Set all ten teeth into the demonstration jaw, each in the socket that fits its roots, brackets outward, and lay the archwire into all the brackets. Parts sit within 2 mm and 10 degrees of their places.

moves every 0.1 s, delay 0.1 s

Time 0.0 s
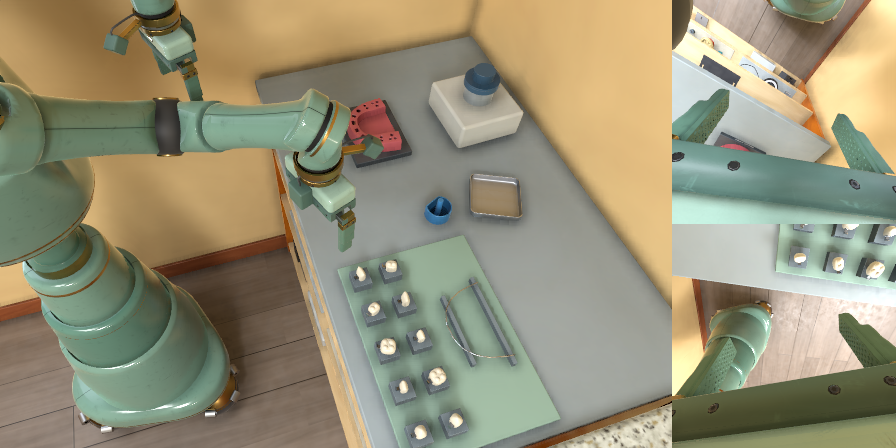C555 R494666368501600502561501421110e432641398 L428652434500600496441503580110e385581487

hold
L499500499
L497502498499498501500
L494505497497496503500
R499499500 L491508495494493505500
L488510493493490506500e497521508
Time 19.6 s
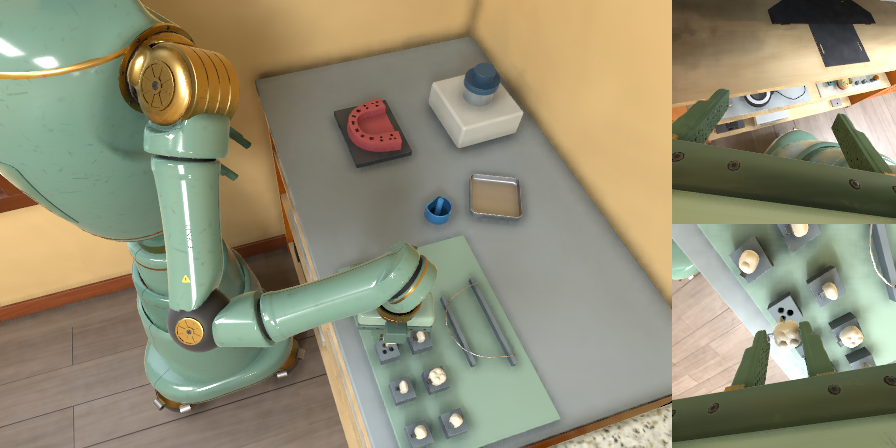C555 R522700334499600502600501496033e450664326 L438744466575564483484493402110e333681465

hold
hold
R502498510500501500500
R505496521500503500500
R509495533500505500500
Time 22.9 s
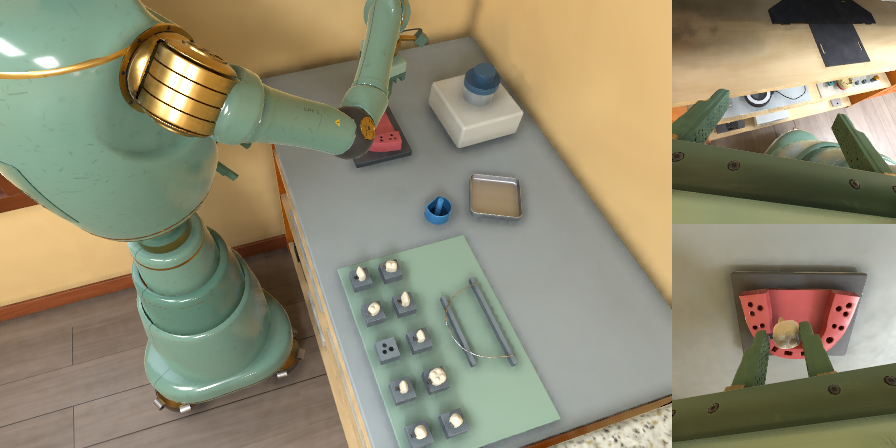C555 R524701482500600500546500411033e501656417 L438745466575564483484493402110e333681465

R498505520502505499500
R499502509
hold
hold
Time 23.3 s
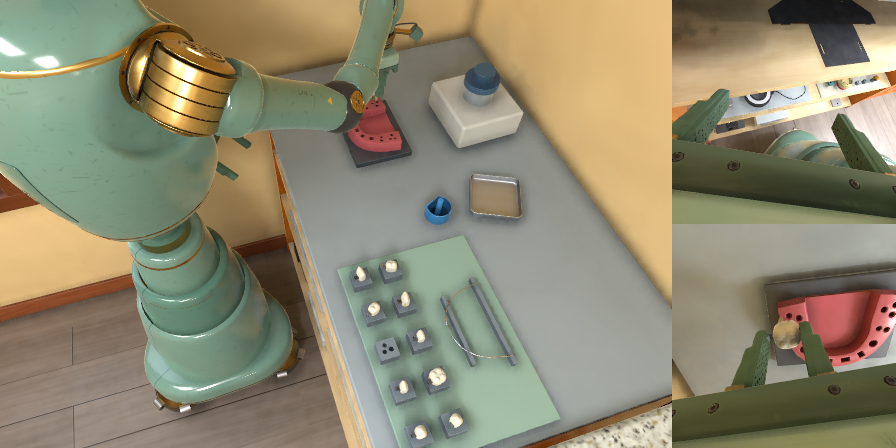C555 R523703489501600502540501408033e499654422 L438744466575564483484493402110e333681465

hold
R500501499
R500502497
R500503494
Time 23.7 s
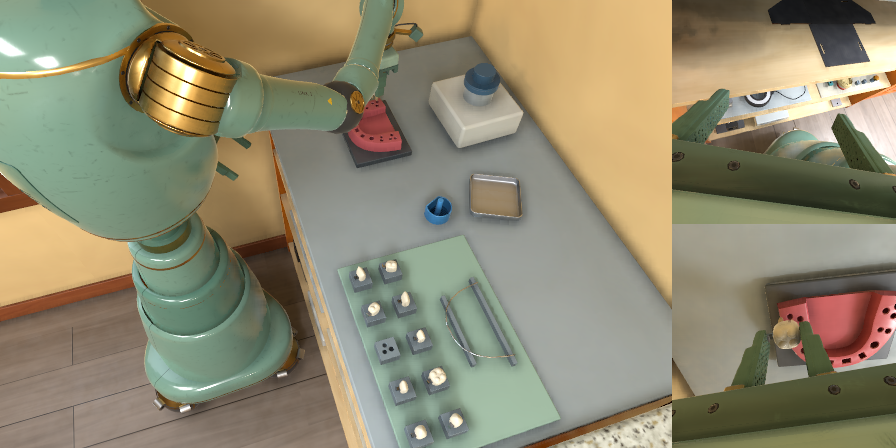C555 R523703489501600502540501408033e499655421 L438745466575564483484493402110e333681465

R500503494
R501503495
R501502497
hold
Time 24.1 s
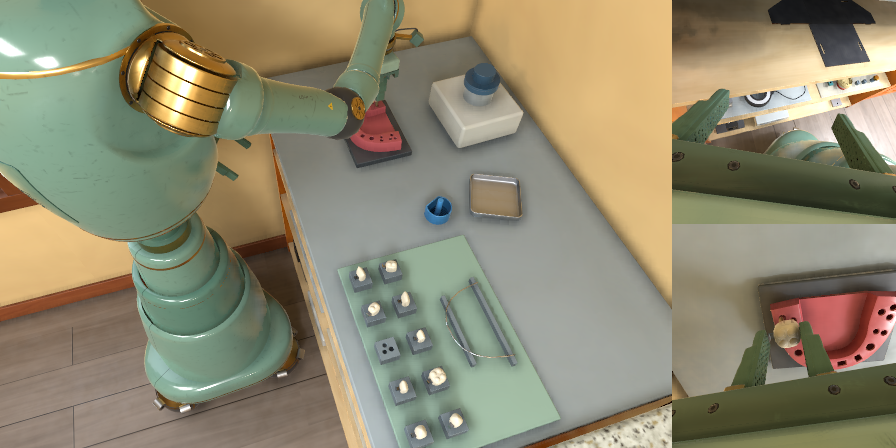C555 R524705487501600502540501408028e500656419 L438745466575564483484493402110e333681465

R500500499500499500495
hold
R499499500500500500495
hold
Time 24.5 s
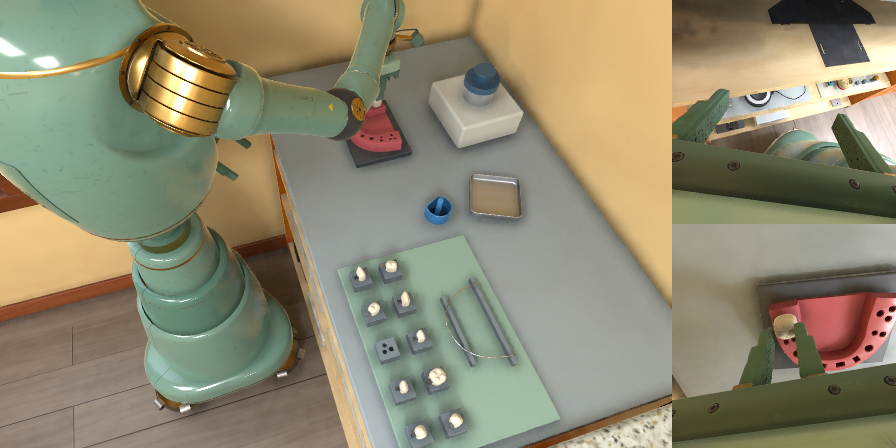C555 R524705487501600502541501409018e500656419 L438745466575564483484493402110e333681465

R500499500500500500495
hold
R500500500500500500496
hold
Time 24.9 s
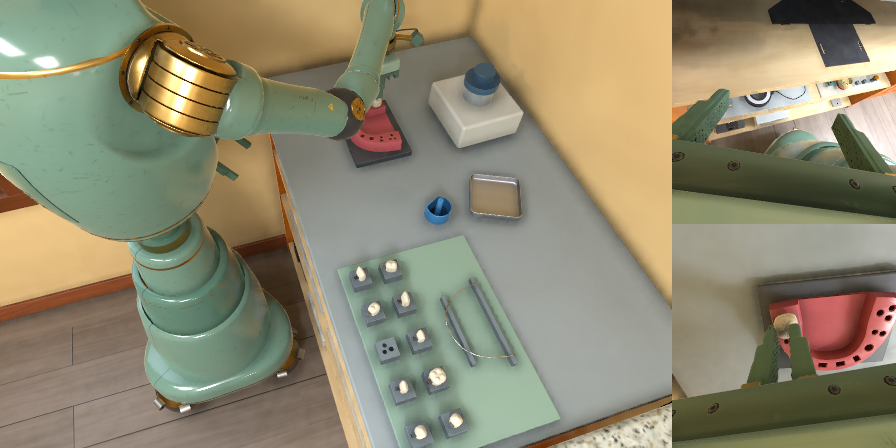C555 R524705487501600502541501409007e500656419 L438745466575564483484493402110e333681465

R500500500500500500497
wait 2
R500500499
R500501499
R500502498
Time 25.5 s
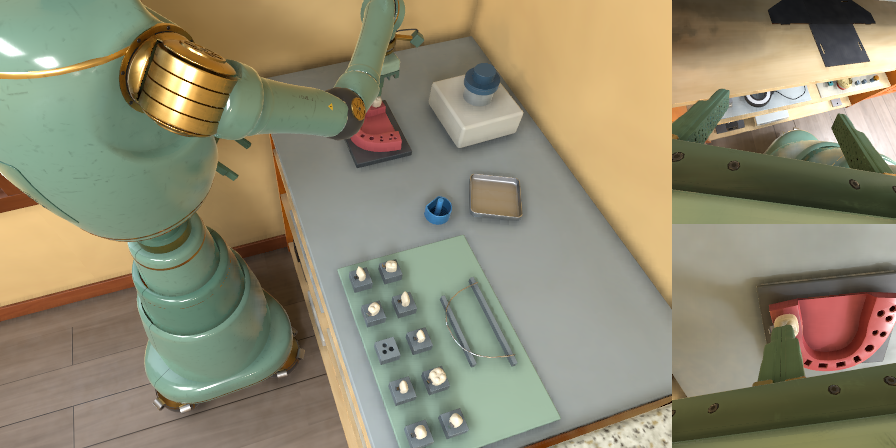C555 R524705487501600502541501409000e500656419 L438745466575564483484493402110e333681465

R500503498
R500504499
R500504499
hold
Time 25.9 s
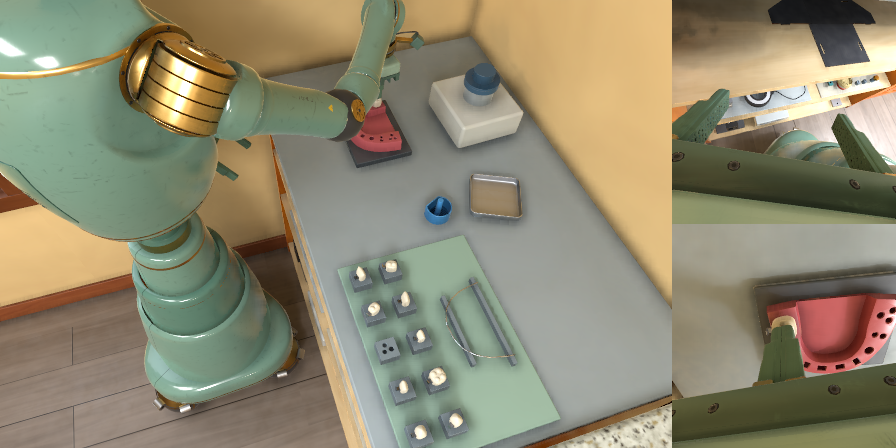C555 R524706486501600502541501409000e500656419 L438744466575564483484493402110e333681465

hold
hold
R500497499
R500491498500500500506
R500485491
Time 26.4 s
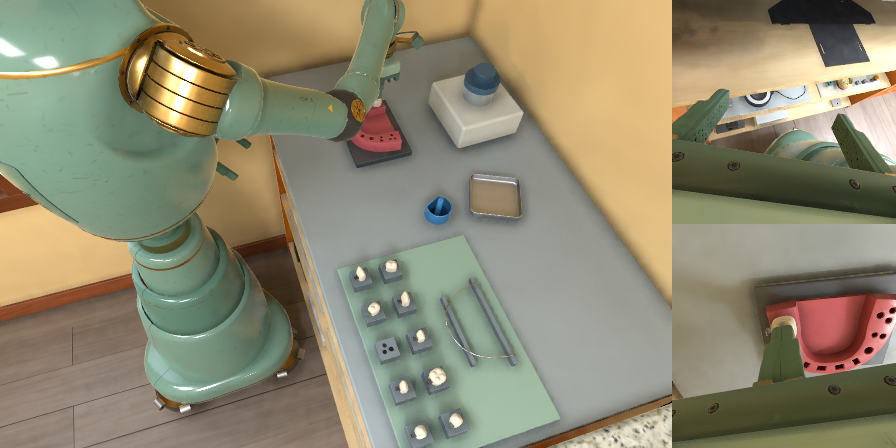C555 R524705486501600502541501409001e500656418 L438745466575564483484493402110e333681465

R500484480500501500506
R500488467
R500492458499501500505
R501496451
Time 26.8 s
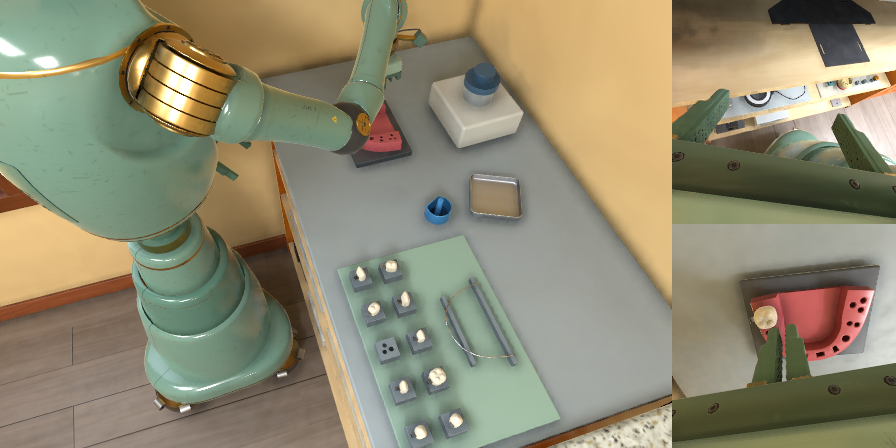C555 R524700476502600502540501408011e504660406 L438745466575564483484493402110e333681465

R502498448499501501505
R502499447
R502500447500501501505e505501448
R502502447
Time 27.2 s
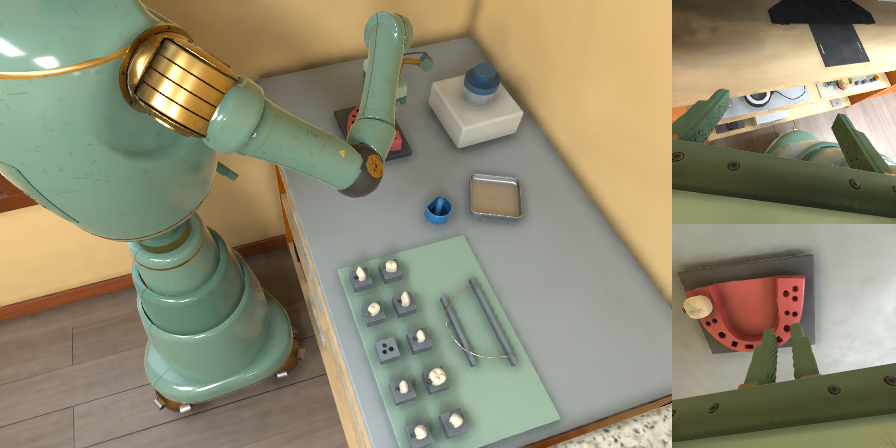C555 R525699454502600502539501408021e507662383 L438744466575564483484493402110e333681465

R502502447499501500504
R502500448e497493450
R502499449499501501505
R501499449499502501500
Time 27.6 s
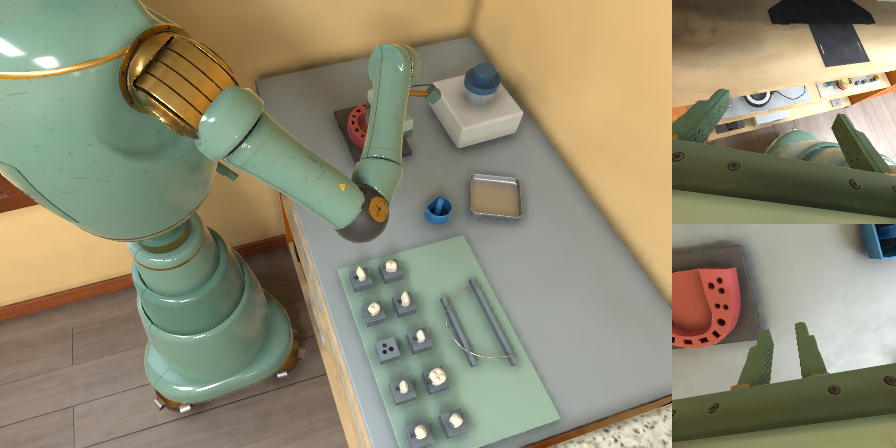C555 R527699431502600502538501407030e507659361 L438744466575564483484493402110e333681465

R501499447499502500505e489485450
R502499447
R502499448500501501505e482483455
R502499447
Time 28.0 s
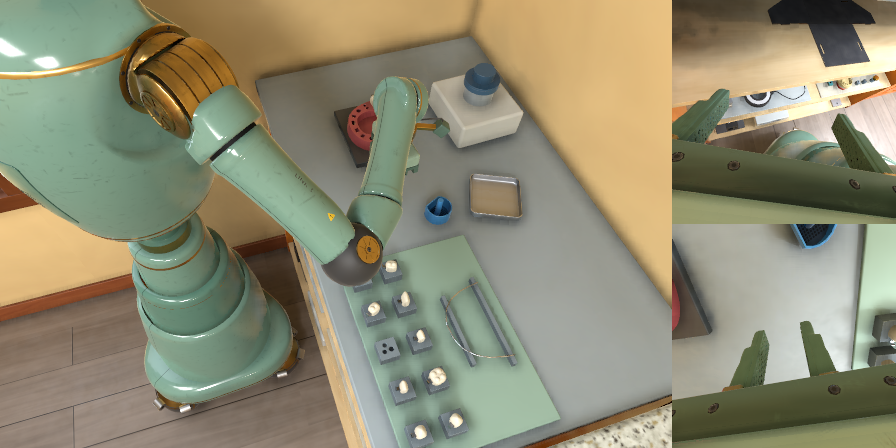C555 R528698409502600502536501407040e501653340 L438744466575564483484493402110e333681465

R502498447499501500500e470491463
R501498448
R501499448499501500500
R502500448e463503480
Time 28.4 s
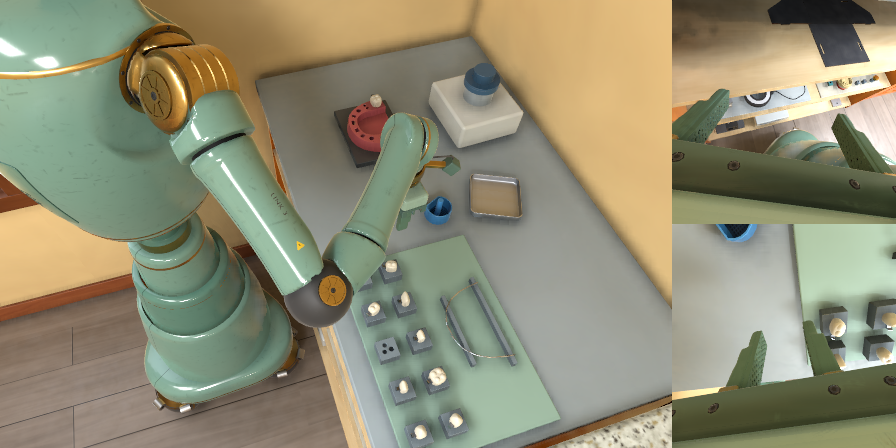C555 R528698386501600503535502406040e486650325 L438744466575564483484493402110e333681465

R502501447499501500500
R501501447498502500500
R501501446e467504491
R502502446499501500500
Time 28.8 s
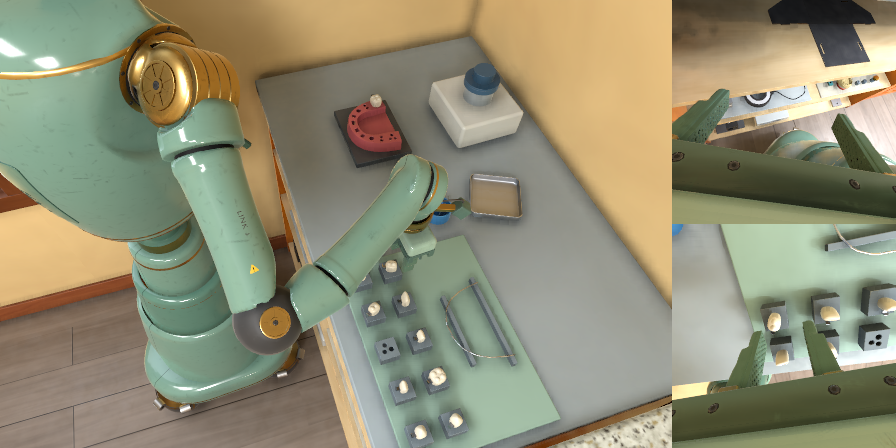C555 R530698364501600502533502406040e471652320 L438744466575564483484493402110e333681465

R502502446
R502502446499501500500
R501502447499502500500e482503500
R501502447
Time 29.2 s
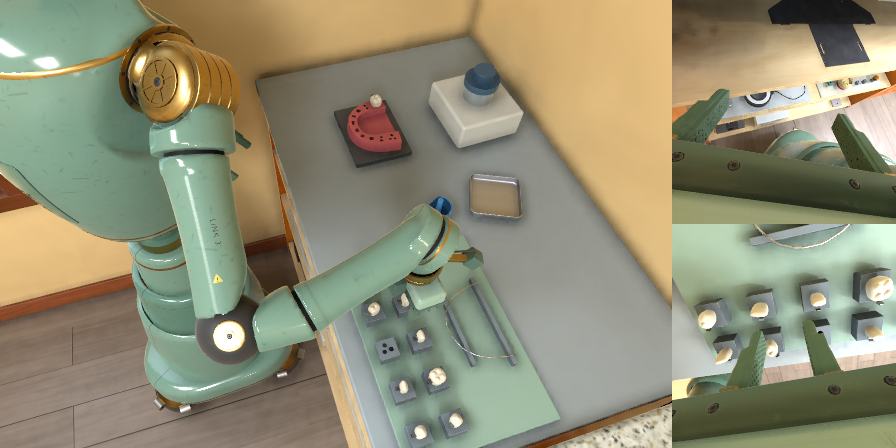C555 R531699341501600502532502405040e461653318 L438744466575564483484493402110e333681465

R501502448
R501502448499501500500
R502502448e499503501
R502502450499502499500
